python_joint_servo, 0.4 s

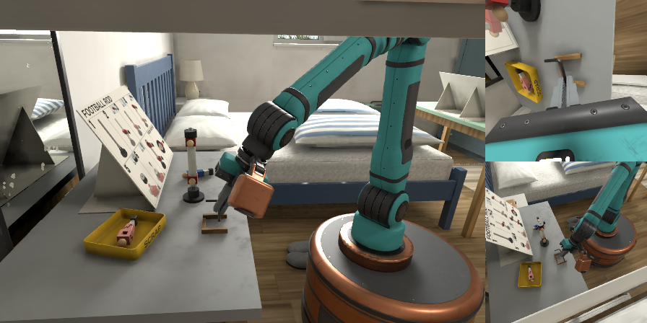R joints -44 1 118 -26 38 -40, 572 408 51, 49 10 -87, -85 -17 -50, 4. Camera 451 1026 414, 11 -92 -37, -99 -12 2
arm.servo_j([-0.765, 0.015, 2.062, -0.451, 0.663, -0.698])
arm.gripper.move(0.004)

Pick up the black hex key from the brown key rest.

arm.servo_j([-0.673, -0.005, 1.917, -0.260, 0.863, -0.710])
arm.gripper.move(0.000)
